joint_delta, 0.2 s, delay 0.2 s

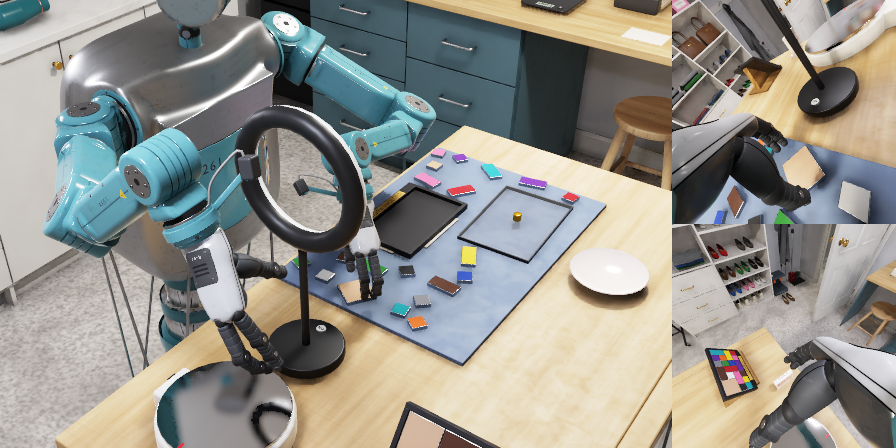R joints 103 43 -39 52 57 -102 71, 631 -432 329, 25 61 -75, 50 -75 -44, 96, tips 15 -12 123, 21 106 124, 4 106 125. L joints 70 20 -72 113 39 -82 50, 459 -20 43, 0 0 -100, -83 55 0, 68, tips 15 -5 125, 21 -88 125, 4 -88 125. Torso joints 283. Base. Camera 1172 -1025 1010, -50 66 -57, 80 60 -1

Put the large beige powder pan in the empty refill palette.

L479502487490476521499496t500497500i500504500m500504500
